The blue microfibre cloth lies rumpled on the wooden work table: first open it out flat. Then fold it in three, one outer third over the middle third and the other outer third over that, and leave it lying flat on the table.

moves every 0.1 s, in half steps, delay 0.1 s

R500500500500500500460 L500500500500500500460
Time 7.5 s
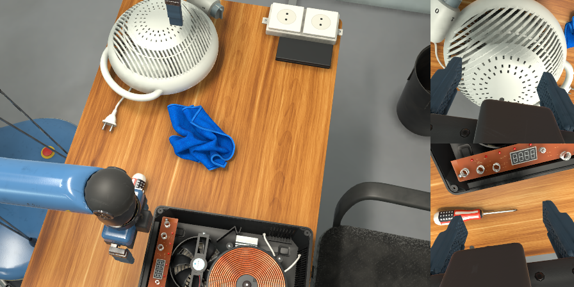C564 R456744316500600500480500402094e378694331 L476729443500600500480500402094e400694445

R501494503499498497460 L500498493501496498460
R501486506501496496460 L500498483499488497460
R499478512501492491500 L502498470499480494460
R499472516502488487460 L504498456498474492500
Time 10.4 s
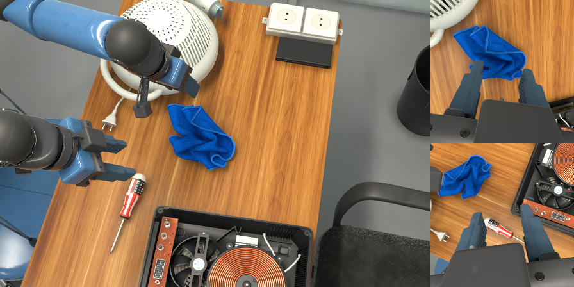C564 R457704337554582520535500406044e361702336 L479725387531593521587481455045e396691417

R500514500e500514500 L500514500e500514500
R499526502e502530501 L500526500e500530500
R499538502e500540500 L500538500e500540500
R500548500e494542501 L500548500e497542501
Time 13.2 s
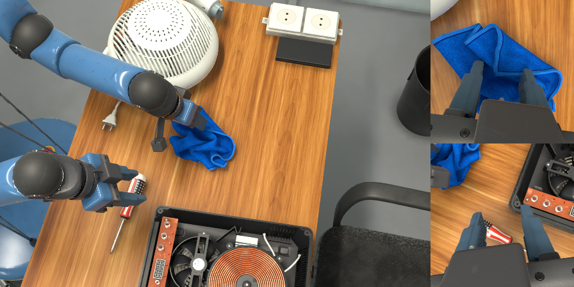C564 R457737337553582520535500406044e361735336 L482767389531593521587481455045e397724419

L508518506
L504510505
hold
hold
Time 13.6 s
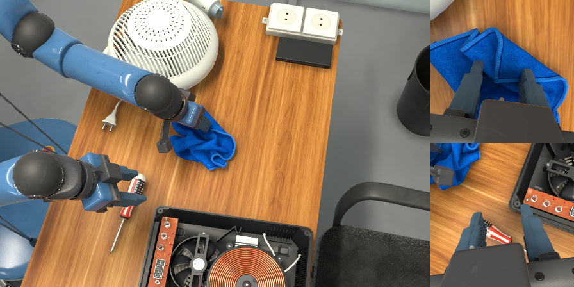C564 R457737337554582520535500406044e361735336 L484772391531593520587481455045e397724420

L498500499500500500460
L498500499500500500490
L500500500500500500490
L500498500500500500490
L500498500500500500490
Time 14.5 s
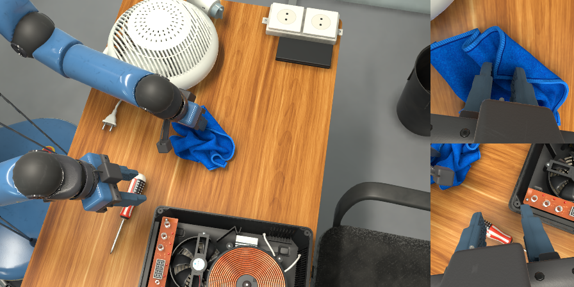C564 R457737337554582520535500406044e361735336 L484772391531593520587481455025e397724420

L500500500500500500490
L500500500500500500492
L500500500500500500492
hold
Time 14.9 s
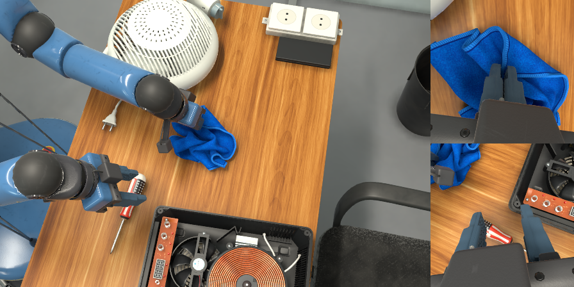C564 R457737337554582520535500406044e361735336 L484772391531593520587481455005e397724420

L500498500500500500495
hold
hold
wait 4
R501502506 L497480501
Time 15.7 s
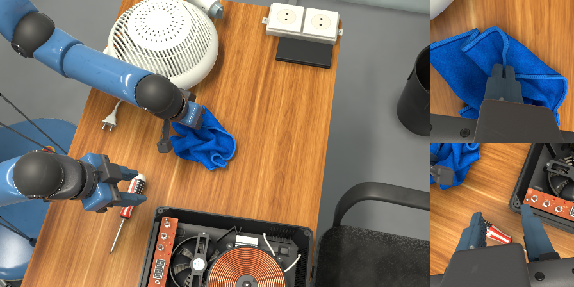C564 R457737337554582520535500406044e361735336 L484772391531593520587481455002e397724420

R502506511499502497500 L497456501
R502510518501504496500 L500434500
R503512524501504496500 L506416499
R505512525501504496500 L511406498498500496500
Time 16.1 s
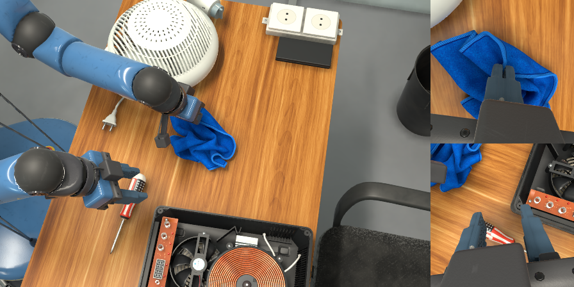C564 R457739339555581520533500406044e359736337 L484763391531593520587481455002e398724419

R506512523 L515406493494500491500
R504510522502502497500 L516406487486500485500
R502510521502504497500 L520406482479502481500
R502510521501504496500 L524408480479502478500
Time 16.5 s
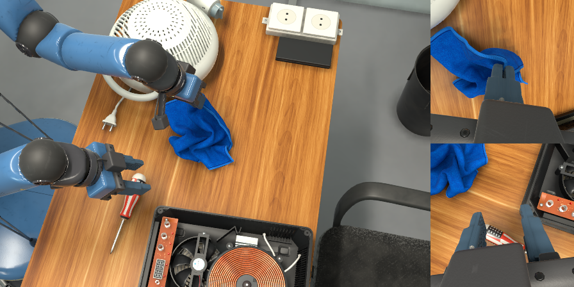C564 R459741345558579519531500405044e357737339 L487742389537592515585472456002e402721417

R504508519 L526406479478502475500
R504508519501502498500 L526406479478502475500
R504508519502504497500 L524408480477502477500
R503508517 L521420480480502479500
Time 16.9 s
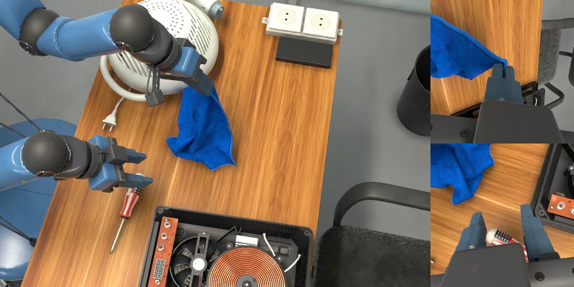C564 R459744349560578518529500404044e355737340 L492721385553585499578451461002e404718417

R503506514499502497500 L516434484484502481500
R502504508 L512450489487502486500
R501504506 L510464492491500492500
L505482496496500495500
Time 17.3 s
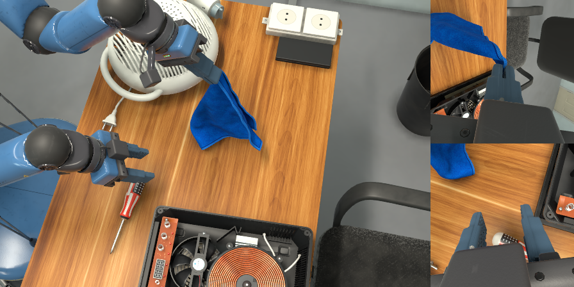C564 R460745352562577517527500404044e353738341 L496706381564576488570436467002e407716416

hold
L500500500
hold
hold
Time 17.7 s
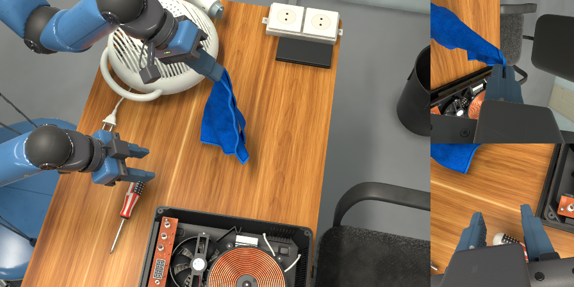C564 R460746352562577517527500404044e353738341 L497704381566574487568434468002e407716416

hold
hold
hold
hold
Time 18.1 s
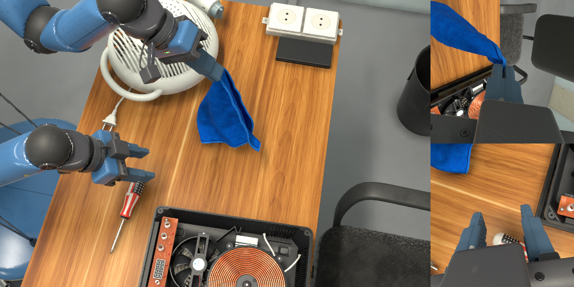C564 R460746352562577517527500404044e353738341 L497704381566574487568434468002e407716416

hold
hold
hold
hold
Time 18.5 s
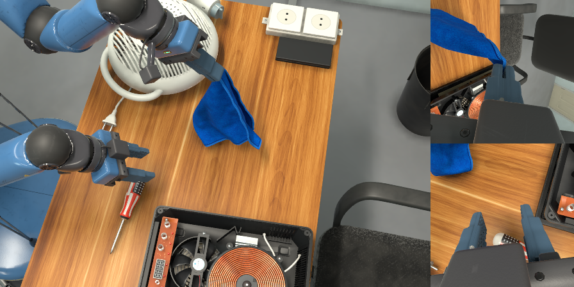C564 R460746352562577517527500404044e353738341 L497704381566574487568434468002e407716416

hold
hold
hold
hold
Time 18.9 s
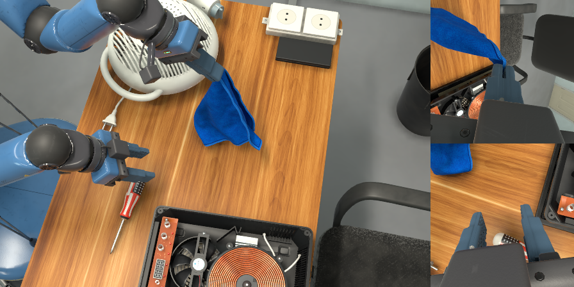C564 R460746352562577517527500404044e353738341 L497704381566574487568434468002e407716416

hold
hold
hold
hold
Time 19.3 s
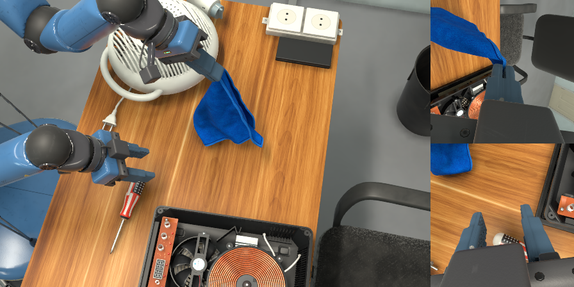C564 R460746352562577517527500404044e353738341 L497704381566574487568434468002e407716416

hold
hold
hold
hold
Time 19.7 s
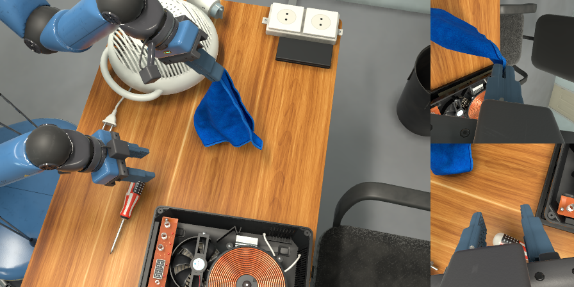C564 R460746352562577517527500404044e353738341 L497704381566574487568434468002e407716416

hold
hold
hold
hold
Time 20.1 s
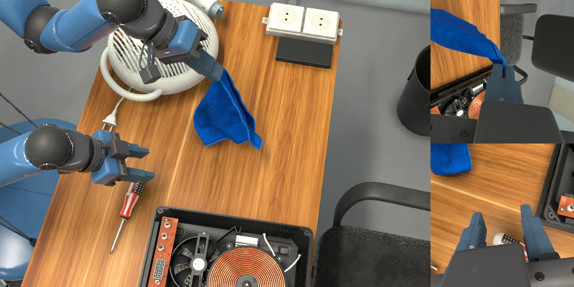C564 R460746352562577517527500404044e353738341 L497704381566574487568434468002e407716416

hold
hold
hold
hold
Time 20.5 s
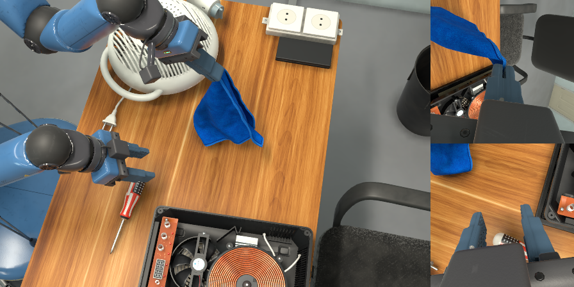C564 R460746352562577517527500404044e353738341 L497704381566574487568434468002e407716416

hold
hold
hold
hold
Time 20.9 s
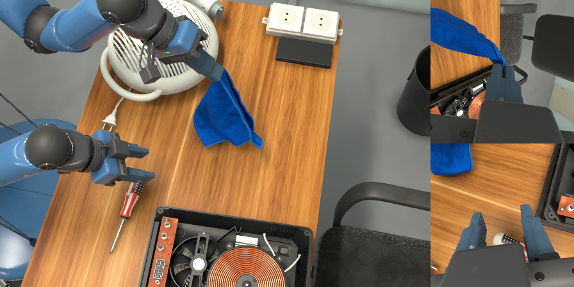C564 R460746352562577517527500404044e353738341 L497704381566574487568434468002e407716416

hold
hold
hold
hold
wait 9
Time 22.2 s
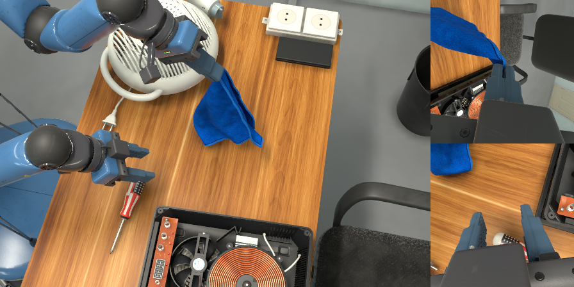C564 R460746352562577517527500404044e353738341 L497704381566574487568434468002e407716416

hold
hold
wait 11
R508500496501494498500 L494498501498506499500
R520502489501484498500 L490498500498512499500
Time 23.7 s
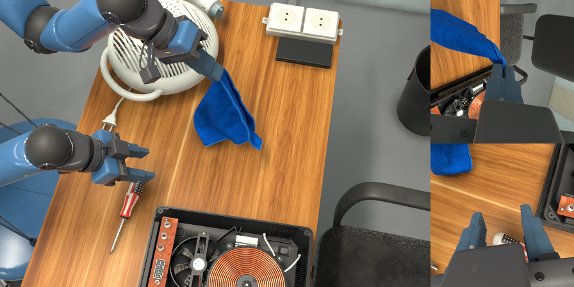C564 R461746352562577519529500404044e354738341 L496704381566574486568434467002e407716417

R531502483502476497500 L483500500500518500500
R541502480502468497500 L477500501500522500500
R543502476502466497500 L474500502500524500500
R542500475502466497500 L476500503500526500500
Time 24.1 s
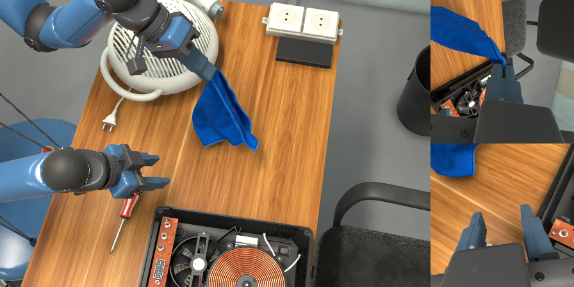C564 R468746349558575531547500412044e360736338 L492704381563574477562434459002e406718419

R540500474502466497500 L476500503500526500500
R539502476502466497500 L474502502500524500500
R534502480502470497500 L476500503500520500500
R528500481502476497500 L481498504500518500500
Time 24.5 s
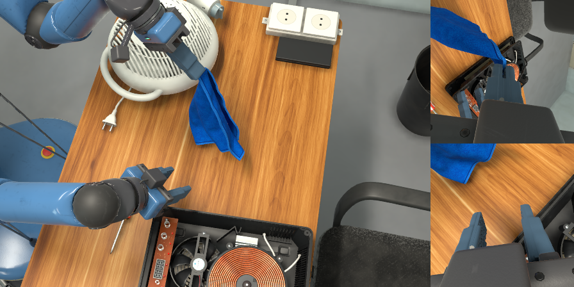C564 R477747343550573547568501427044e372730332 L487704381558574466554434448002e405720423

R520500485501482498500 L484498501500514500500
R514500490499488497500 L488500499500510500500
R506500495
hold
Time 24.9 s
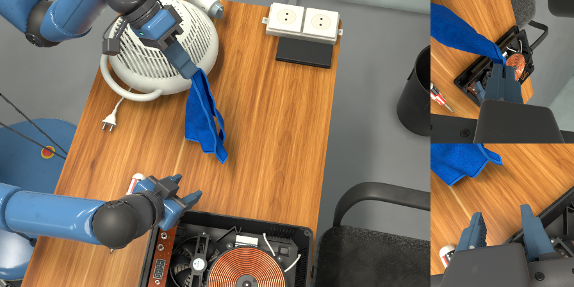C564 R481747341545572554577500436044e380726328 L484704382554574460548434443002e404721425

R501498498500500500500
hold
R500500500
hold
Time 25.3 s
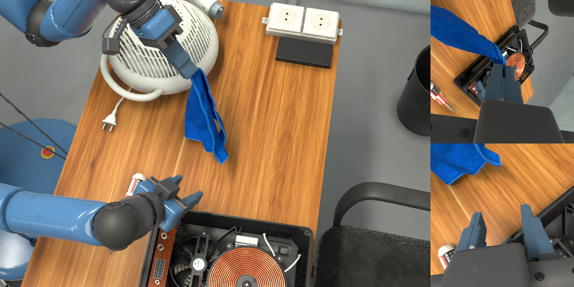C564 R482747340545572554577500436044e380725328 L484704382554574460548434443002e404721425

hold
hold
hold
hold
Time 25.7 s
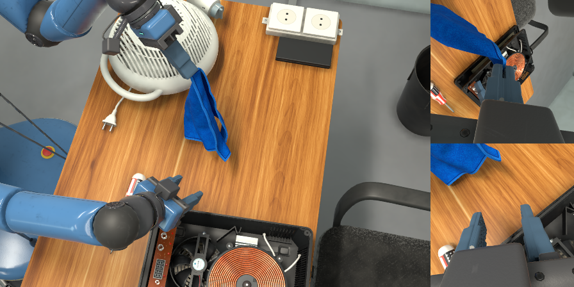C564 R481747340545572554577500436044e380725328 L484704382554574460548434443002e404721425

hold
hold
hold
hold
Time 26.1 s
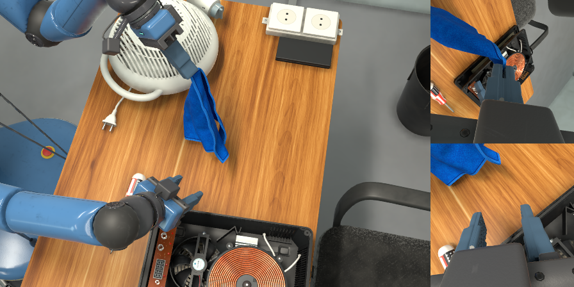C564 R481747340545572554577500436044e380725328 L484704382554574460548434443002e404721425

hold
hold
hold
hold
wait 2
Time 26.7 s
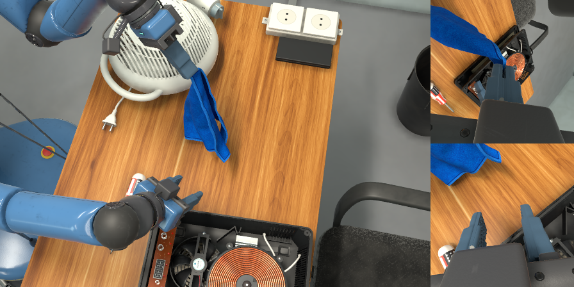C564 R481747340545572554577500436044e380725328 L484704382554574460548434443002e404721425

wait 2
R509502511497498498494
R519506525493494493500
R529510539490490486500
R537514548490488483504
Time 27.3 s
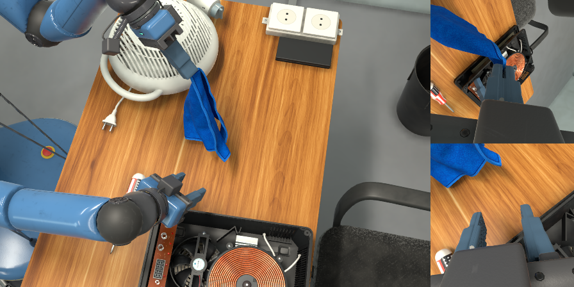C564 R484748343545572553578496438044e381725329 L484704381554574460548434443002e404721425

R542516551488488482500
R541516550487488484500
R541516550490492486500
R539518549494494491500
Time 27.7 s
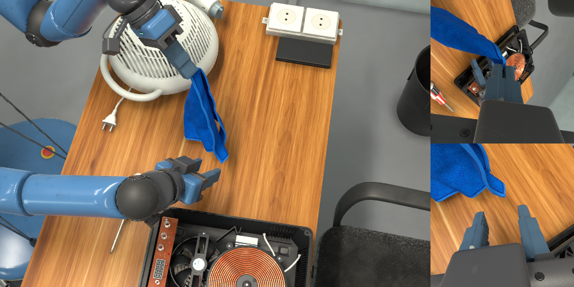C564 R492752354549570551582481447038e385723334 L484704382554574460548434443002e404721425

R533520540496498495500
R527516531
R518512523
R513508516500500500500
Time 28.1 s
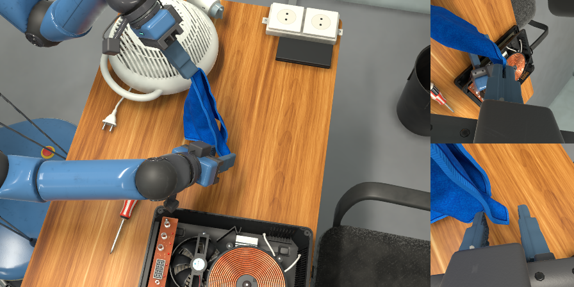C564 R500756363551570550583476449038e390719338 L484704382554574460548434443002e404721425

R507504507
hold
hold
hold
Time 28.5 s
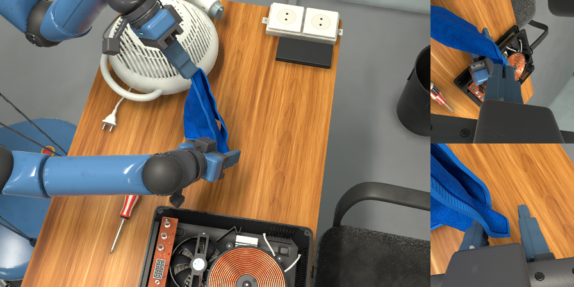C564 R502757365551570550583476449038e392717339 L484704382554574460548434443002e404721425

hold
hold
hold
hold
R500500500500500500462
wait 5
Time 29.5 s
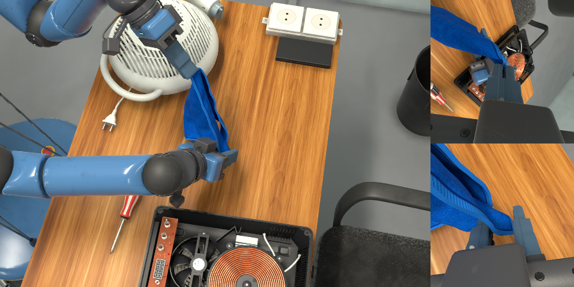C564 R502757365551570550583476449020e392717339 L484704382554574460548434443002e404721425

hold
hold
hold
hold
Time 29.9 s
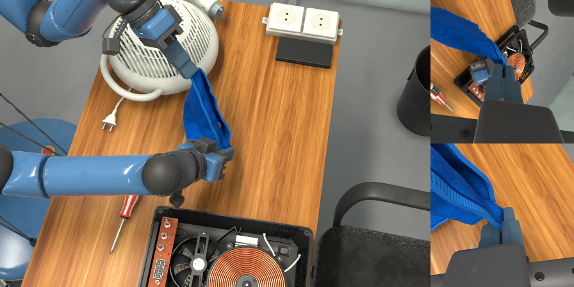C564 R502757365551570550583476449006e392717339 L484704382554574460548434443002e404721425

hold
hold
hold
hold
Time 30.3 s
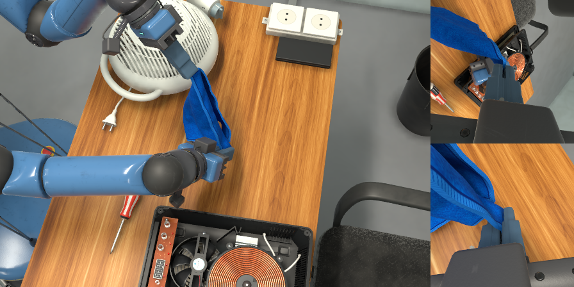C564 R502757365551570550583476449006e392717339 L484704382554574460548434443002e404721425

hold
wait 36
R509492487494500498500 L515500503500496500500
R521482473486502495500 L534504507500492500500
R532472457477504494500 L554508510498486499500
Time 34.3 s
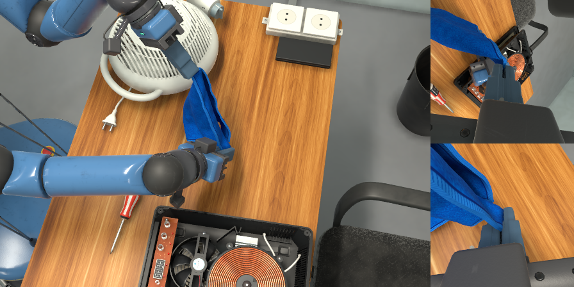C564 R503756364552570549583474450006e392717338 L485704382555574461549434444002e405721425

R540462445471506492500 L567510512497482498500
R541452438470506491500 L574510513497480498500
R538444439470506491500 L574510513497480498500
R533434442470506491500 L573508514497480498500
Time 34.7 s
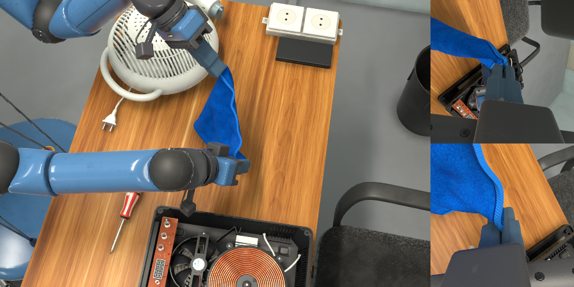C564 R511749353557575533579460454006e398712337 L499706384559573467556433451002e409717425

R530426450468506490500 L573508514497480498500
R529420459468506490500 L574508513495480497500
R530416467470506491500 L574508513495480497500
R534418480470506491500 L576508514497480498500
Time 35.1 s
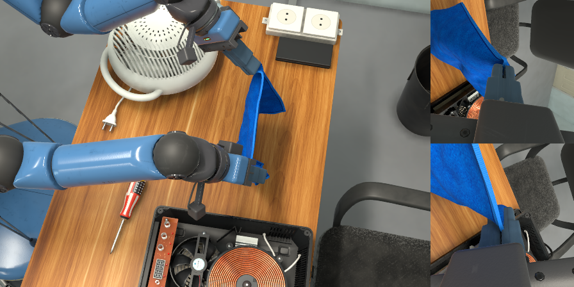C564 R518733342564576512574444462006e403706338 L516709387565572474562431462002e415711424

R536426491470506491500 L575506515498480496500
R534440500474506492500 L564506513498482496500
R530454502479504492500 L549504510497484498500
R522466503483502496500 L536504508498488499500
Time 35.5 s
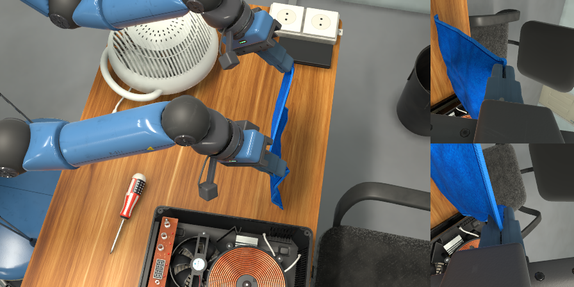C564 R526717339569572493568432472006e409697342 L532711390569570482565429472002e422703423

R513476502490502498500 L524504507498492499500
R507486500 L511502505
R500496500498500499500
L501500503
